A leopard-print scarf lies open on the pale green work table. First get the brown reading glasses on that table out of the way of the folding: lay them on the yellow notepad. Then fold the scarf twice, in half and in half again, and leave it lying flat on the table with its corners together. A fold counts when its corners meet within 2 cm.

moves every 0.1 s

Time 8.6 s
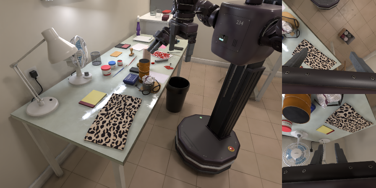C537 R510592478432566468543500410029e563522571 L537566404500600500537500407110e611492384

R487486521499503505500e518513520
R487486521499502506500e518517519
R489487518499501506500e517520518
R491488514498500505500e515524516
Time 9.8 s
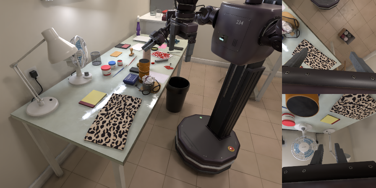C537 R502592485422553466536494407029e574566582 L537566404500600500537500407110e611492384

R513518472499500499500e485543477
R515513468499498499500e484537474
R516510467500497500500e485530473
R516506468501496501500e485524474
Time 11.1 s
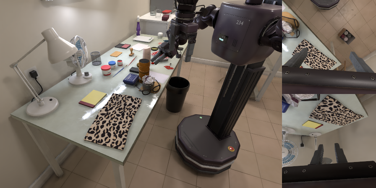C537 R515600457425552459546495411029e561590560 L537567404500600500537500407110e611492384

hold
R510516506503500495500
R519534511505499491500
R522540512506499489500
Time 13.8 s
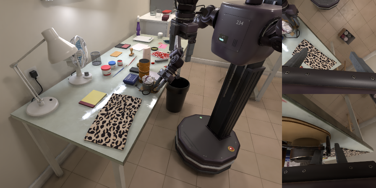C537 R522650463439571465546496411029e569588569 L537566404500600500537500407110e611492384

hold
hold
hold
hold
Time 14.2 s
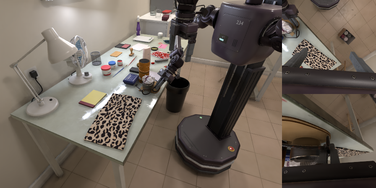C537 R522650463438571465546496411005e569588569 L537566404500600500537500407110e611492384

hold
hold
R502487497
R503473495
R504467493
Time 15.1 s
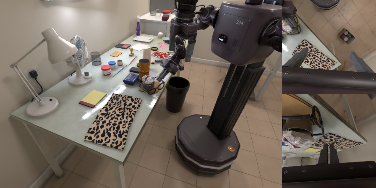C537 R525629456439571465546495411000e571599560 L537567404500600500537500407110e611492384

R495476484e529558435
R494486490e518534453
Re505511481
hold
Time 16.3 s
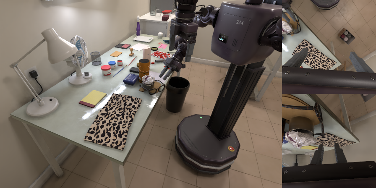C537 R532630462440566456556496417028e573581576 L537566404500600500537500407110e611492384

R514521520499497503500
R509524516499499502500
R505520510
R503509504
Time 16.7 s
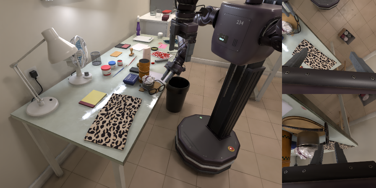C537 R536639469439564453558496419028e577577580 L537566405500600500537500407110e611492384

hold
hold
hold
hold
R496510496
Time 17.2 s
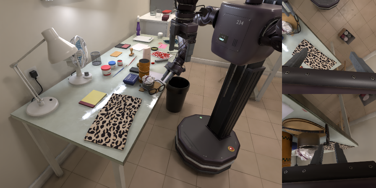C537 R536640470439564453558496419028e577577580 L537567404500600500537500407110e611492384

R491520492
R491521491
R493517493
R495515495
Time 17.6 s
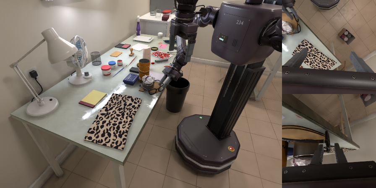C537 R532648466439564453558496419028e577585576 L537567404500600500537500407110e611492384

R497512496
R499507497
R500502499
hold
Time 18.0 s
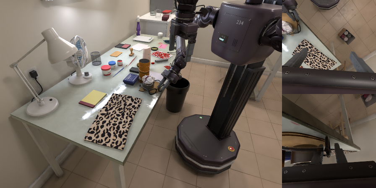C537 R530652465439564453558496419028e577587575 L537566404500600500537500407110e611492384

R501499500501500500472
hold
R501499499500500500500
hold
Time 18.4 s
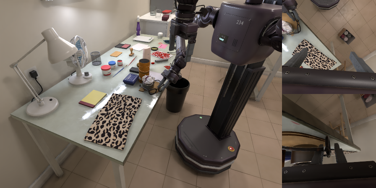C537 R530652465439564453558496419020e577587574 L537566404500600500537500407110e611492384

hold
hold
hold
hold
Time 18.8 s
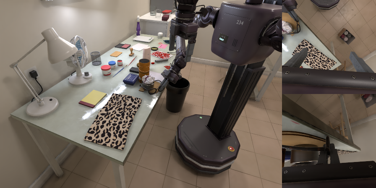C537 R530652465439564454558496419005e577587574 L537567404500600500537500407110e611492384

R499487497
R496475494
R495471492e490491500
R496472490
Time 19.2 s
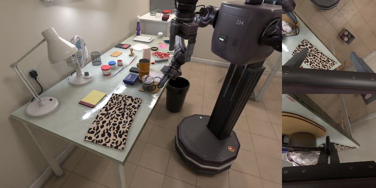C537 R528642463439564454558496419005e575585575 L537567404500600500537500407110e611492384

R497470485
R497468480
R496467476
R494468474
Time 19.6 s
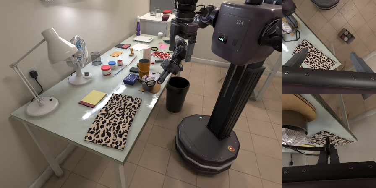C537 R526628454439564453558496419005e571588570 L537566404500600500537500407110e611492384

R486474475e487527466
R476482476e486526462
R465489477e485520462
R457495478e483511465
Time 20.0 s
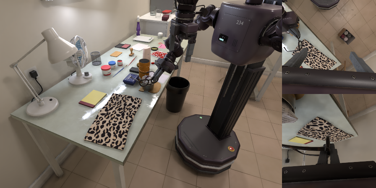C537 R513621443439564453558496419005e565598555 L537567404500600500537500407110e611492384

R452497480e482503469
R451498483e482499473
R451500490500502500500e484496478
R451502498500505501500e485494482
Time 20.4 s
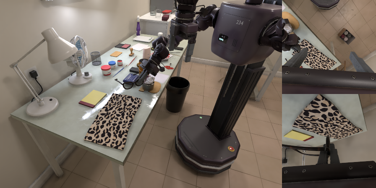C537 R491622437439565455556496417005e557599543 L537567404500600500537500407110e611492384

R449503505501506501500
R448505508501506501500
R448505509501507502500
R448506509501507502500
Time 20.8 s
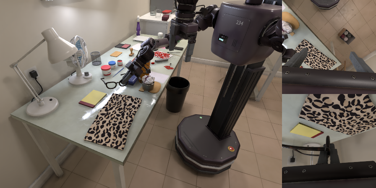C537 R468624440434565462548497412005e552596536 L537566404500600500537500407110e611492384

R448505510501507501500
R448506510501507501500
R450509509501507502500e485484473
R454512507502506502500
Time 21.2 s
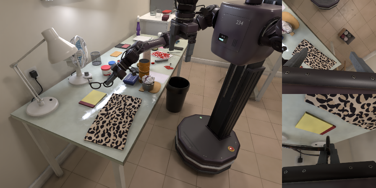C537 R445628443430565470538499408005e546590526 L537566404500600500537500407110e611492384

R462517504501504502500
R471523500
R477526499
R481526498
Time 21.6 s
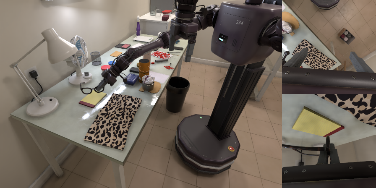C537 R432639442429564471537499407005e543585512 L537566404500600500537500407110e611492384

R488519499
R496507501
hold
hold
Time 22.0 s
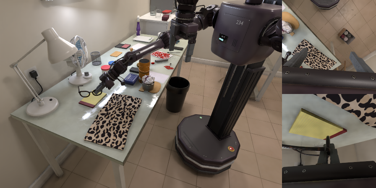C537 R429642441429564472536499407005e542582504 L537567404500600500537500407110e611492384

hold
hold
hold
R503497502
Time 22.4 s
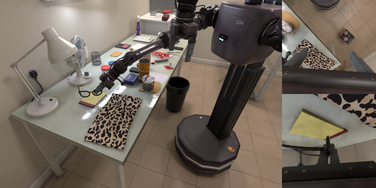C537 R429643442429564472536500407005e543583504 L537567404500600500537500407110e611492384

hold
R503498502
hold
hold
R502507501
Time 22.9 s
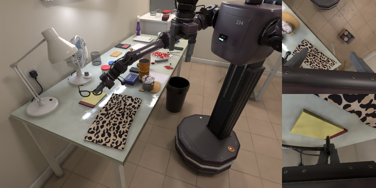C537 R429642442429564472536500407005e543583505 L537566404500600500537500407110e611492384

R502515501
R501515500
R503511500500500500525
R506505500
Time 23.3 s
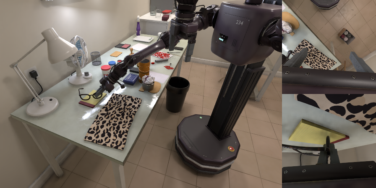C537 R429649442429564471537499407005e544579494 L537567404500600500537500407110e611492384

R506500502501501500500
R505498503
hold
hold
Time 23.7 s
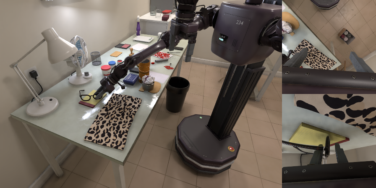C537 R429650442429564472536500407030e544578492 L537566404500600500537500407110e611492384

hold
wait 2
R502487504499500501500 L495503497500501502495
R509485504499500500500e494517543 L489506494500502504500
R515488505 L487508494499502505500
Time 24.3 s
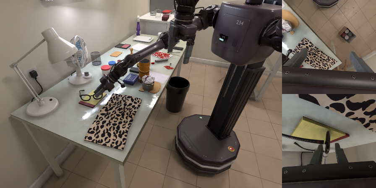C537 R430647443428564472536500407030e543583503 L534568403498600500535501406110e611493383

R515485504 L484509492499502506500
R514477504 L479512488500503507495
R516473506 L476514485500504508490
R517469509 L475514486499504509500e488518487
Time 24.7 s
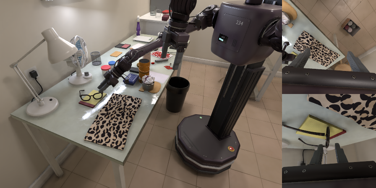C537 R436639445428564472536500407030e543586518 L525573398488599500530503405095e608497379

R518465512 L475513487499504509494e488520486
R519461516 L475514486499504509500e488521486
R518459519 L475514486499503509495e489521488
R516458521500501501500 L476513487499503509500
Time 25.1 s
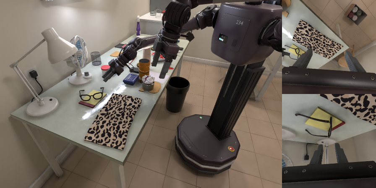C537 R444622452428564472536500407030e544585532 L513580392475597499525506403084e604505373

R514459524500502502500 L476513487499504509495
R510457527500504503500 L475513486499504509500
R507457530499505504500 L475513486499504509495
R506457532499505505500 L476513487499504508500
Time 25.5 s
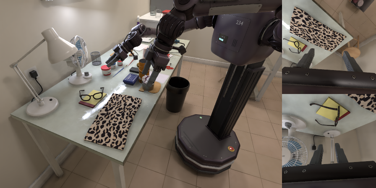C537 R448605464424560476531501405030e546584543 L501586386463593500518507402074e601511370

R506456533499505505500 L477513487500504508495
R507456532499506505500 L477512488500503509500
R507457531499506505500e502489514 L477513487499503509495e491515499
R506457530499505504500 L475513486499504509500e490519498
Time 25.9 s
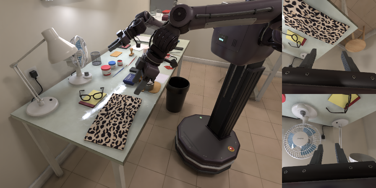C537 R451586479417553482523502403030e549580551 L490592380452588501512508401064e598518368

R506457531499505504500 L475513486499504509495e489524497
R506458531499505505500 L476513487500504509500
R507458531499505505500 L477513487500504509494
R507457531499506504500 L476512487499504509500
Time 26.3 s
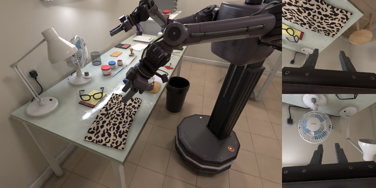C537 R453568493413547487515502401030e550575557 L479598375441581504505508400053e595527367

R507457532499506504500 L476512487499504509495
R507458531499505505500 L476512487499503509500
R508458531499505505500e500483509 L476512487499503509495
R508457531499505505500e502474512 L476512488499504509500
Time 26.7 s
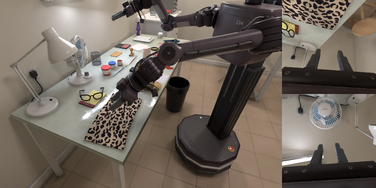C537 R456550507409541494507501400030e550569560 L467604369432573506498507400043e590537369

R508458531500506505500e506467519 L477512487500504509495
R508458531500506505500e508466517 L477512488500504509500
R507467524499504504500e507478512 L483509491500503507500
R504485511e503492504 L493503497
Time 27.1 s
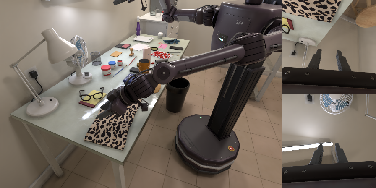C537 R459533520406534501499500400030e553556568 L457610363424565510492506400038e584549376

R502497502e500498498
Re499500499
hold
L504499500
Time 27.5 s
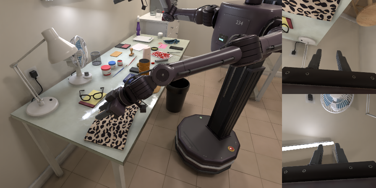C537 R459532520406534501499500400030e554556569 L456610363424564510492505400038e584550376

hold
hold
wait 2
R501499498
R501499497
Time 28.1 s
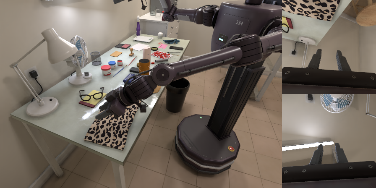C537 R458533520406534501499500400030e554556569 L456610363424564510492505400038e584550376

hold
hold
hold
R502500500 L503500500
R502504499e498506497 L503504500e497509506
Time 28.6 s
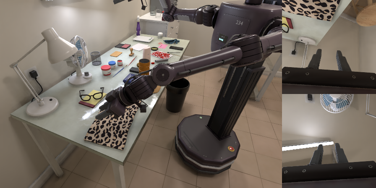C537 R458533520406534501499500400030e554556569 L456610363424564510492505400038e584550376

R502510499e497513497 L503511501e497515505
R502517499e497519497 L503518500e497522505
R501521500e498523498 L503522500e497528505
R501526499e501523501 L503525500e497530506
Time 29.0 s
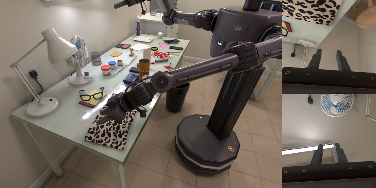C537 R458540520406534501499500400030e553563568 L456617363424564510492505400038e584557377

R502524499e501521501 L503524500e497528506
R503521500e499522499 L503521500e497526506
R503519499e498522497 L503518500e498525505
R502518499e497520497 L503518500e498524504
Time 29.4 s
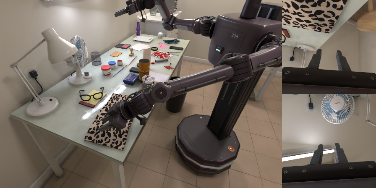C537 R458551520406534501499500400030e554573569 L456628364424564510492505400038e584567377

R502519499e498521497 L503519499e498525505
R502519500e498522497 L503519500e498525505
R502518499e497520497 L503518500e498524505
R502519499e498521498 L503519500e498525504
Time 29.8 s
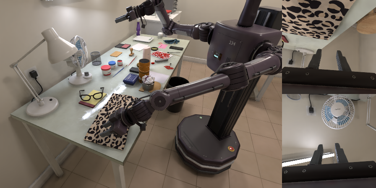C537 R458560520406534501499500400030e554582569 L456637363424564510492505400038e584576377

R502521500e498523498 L503521500e498526505
R501520500e497523497 L503521500e498526505
R501516499e495521495 L503516500e498523503
R502510499e495516495 L503510500e498518503
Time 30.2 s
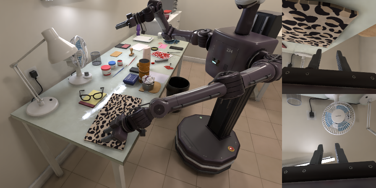C537 R458569520406534501499500400030e554591569 L456646363424564510492505400038e584586377

L503504500
R502500500
hold
hold
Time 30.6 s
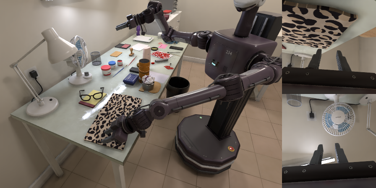C537 R458570520406534501499500400030e553593568 L457647363424564510492505400038e584587376

hold
L502510500
L501519500499501500500
L501521500
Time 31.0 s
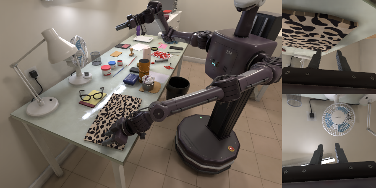C537 R458570520406534501499500400030e553593568 L456652363424564510491505401038e583591379

L502516500500500500490
L503509501
L504503503499500501490
L505503505
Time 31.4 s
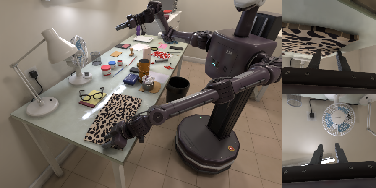C537 R459570520406534501499500400030e553593568 L456656364423564510491504401035e582596382

L505503505499500501490
L505503505499500501490
L505503506499500500490
L504503507499500500490
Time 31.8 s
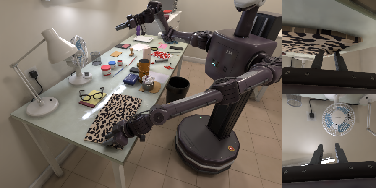C537 R458570520406534501499500400030e553593568 L456655365422562509491503400028e583593378

L504503507
R501499499 L504503502499500500491
L503503501500500500491
L503503501500500500491
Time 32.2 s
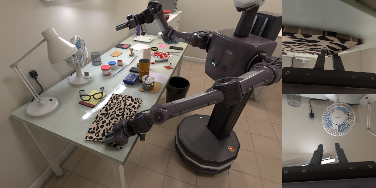C537 R458570520406534501499500400030e553593568 L456655367421561508491502400018e584592376

L503502502499500500491
L504494504493500501495
L506485507487500503500
L507478511484500504500
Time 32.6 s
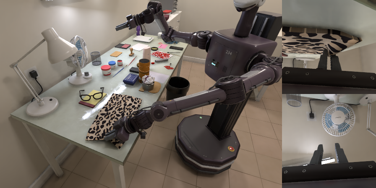C537 R458570520406534501499500400030e553593568 L457653369420560502491492401008e586587373

R503498500 L507477515484501504500e505483494
L508478519484502504500e504488495
L508480521484503504500
L508482523484504503500
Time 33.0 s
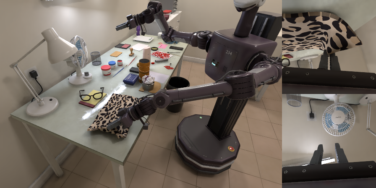C537 R458570520406534501499500400030e553593568 L460643377416554491490468406005e589579370

L509484525484504503500
L509487526485503503490
L509490525485503503500e497495507
L510491526485504502500e496497507
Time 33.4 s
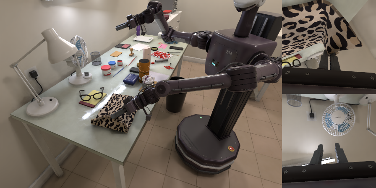C537 R458570520406534501499500400030e553593568 L463638388413547483487446417005e588573372

L511493529485504502500
L510495531485504502500
L510499531485504501500
L511502531486503500500
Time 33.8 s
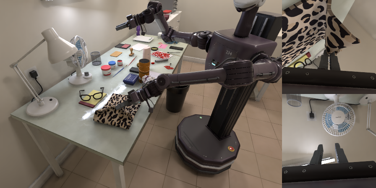C537 R458570520406534501499500400030e553593568 L467636402411541479483428433004e586571377

L511503529488502500500e490498521
L507502517493501501500
L503500505
hold
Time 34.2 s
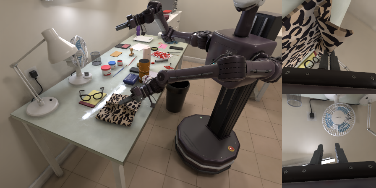C537 R458570520406534501499500400030e553593568 L470637410411538476482421442004e583570382

hold
hold
hold
L502498500
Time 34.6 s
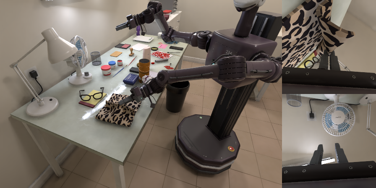C537 R458570520406534501499500400030e553593568 L470637410410538476482421441004e583570382

hold
hold
hold
hold
L502499499
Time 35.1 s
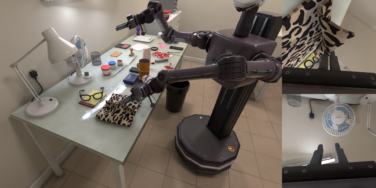C537 R458570520406534501499500400030e553593568 L470637410410538476482421441004e583570382

hold
hold
hold
L504501515
